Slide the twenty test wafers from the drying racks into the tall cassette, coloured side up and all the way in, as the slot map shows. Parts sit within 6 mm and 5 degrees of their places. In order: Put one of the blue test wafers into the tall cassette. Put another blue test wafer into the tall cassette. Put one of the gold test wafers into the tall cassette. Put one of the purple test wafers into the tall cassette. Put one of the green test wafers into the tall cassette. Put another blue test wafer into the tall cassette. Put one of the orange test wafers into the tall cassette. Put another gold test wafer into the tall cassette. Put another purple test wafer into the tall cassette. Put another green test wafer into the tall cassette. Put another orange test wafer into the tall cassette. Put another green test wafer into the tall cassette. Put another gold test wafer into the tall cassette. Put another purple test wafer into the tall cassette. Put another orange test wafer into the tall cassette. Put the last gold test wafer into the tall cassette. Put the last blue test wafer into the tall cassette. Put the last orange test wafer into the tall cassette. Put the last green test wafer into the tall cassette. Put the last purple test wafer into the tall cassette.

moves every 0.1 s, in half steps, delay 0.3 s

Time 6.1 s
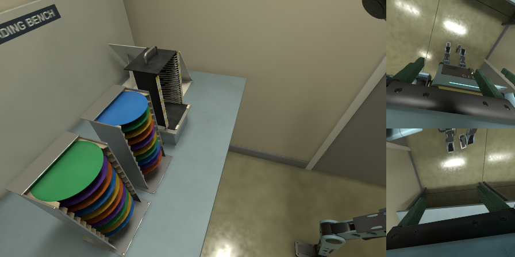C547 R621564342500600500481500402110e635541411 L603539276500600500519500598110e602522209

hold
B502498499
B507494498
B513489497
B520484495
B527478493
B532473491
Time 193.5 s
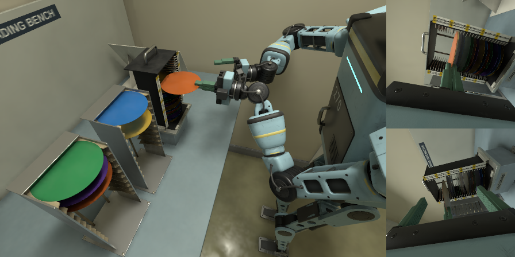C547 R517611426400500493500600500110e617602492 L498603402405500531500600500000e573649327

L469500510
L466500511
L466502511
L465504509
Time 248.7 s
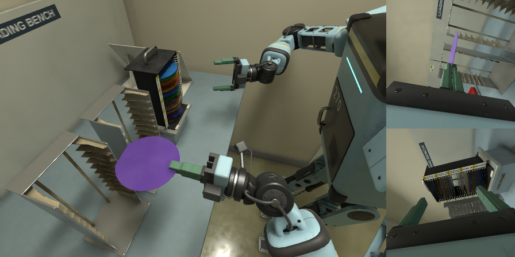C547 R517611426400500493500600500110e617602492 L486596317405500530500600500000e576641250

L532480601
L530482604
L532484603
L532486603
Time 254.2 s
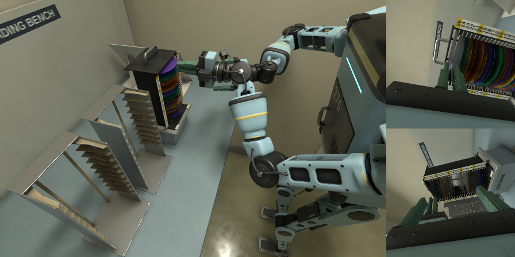C547 R517611426400500493500600500110e617602492 L484587406405500531500600500010e555635331

L506500500
L516500497500500500540
L529500491500500500540
L539502484500500500540
L551506476498500501540e515522483
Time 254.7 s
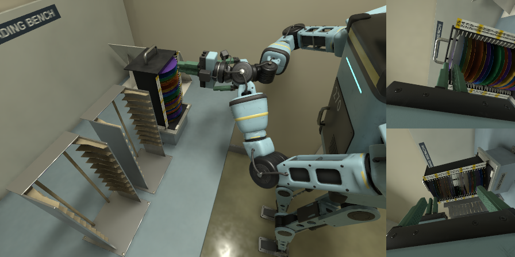C547 R517611426400500493500600500110e617602492 L485587406405500531500600500010e555635331

L561508468500500500540
L563510461500500500540
L559510454500498500533
L550514446
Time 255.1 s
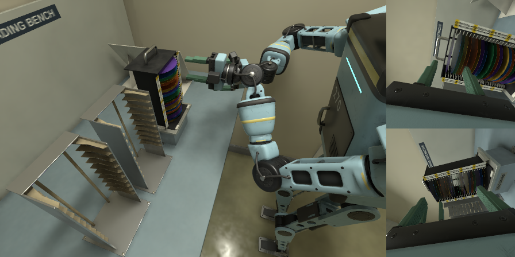C547 R517611426400500493500600500110e617602492 L495588402405500531500600500070e560640328

L540518441
L530524436
L521526435
L512526439
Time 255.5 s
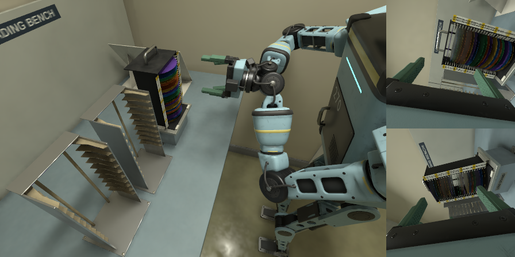C547 R517611426400500493500600500110e617602492 L507591392405500531500600500110e565647320

L503520451
L500514466
L500508479
L499502490
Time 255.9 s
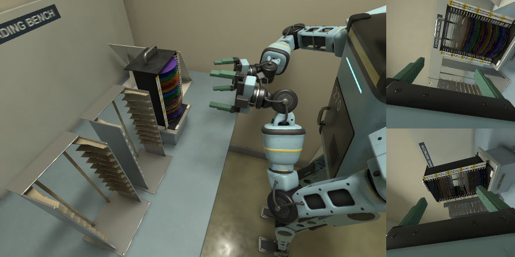C547 R517611426400500493500600500110e617602492 L511596379405500531500600500110e569653308

hold
L500500500
hold
hold
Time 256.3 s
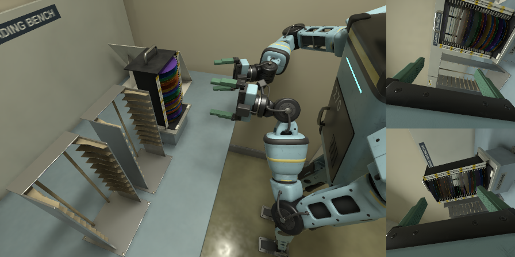C547 R517611426400500493500600500110e617602492 L511598375405500531500600500110e570653305

hold
hold
hold
hold
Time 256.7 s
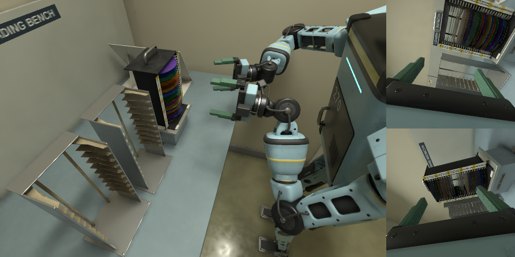C547 R517611426400500493500600500110e617602492 L511598375405500530500600500110e570653305

hold
hold
hold
hold
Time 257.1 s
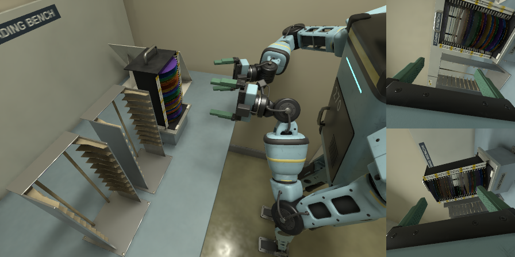C547 R517611426400500493500600500110e617602492 L511598375405500530500600500110e570653305

done
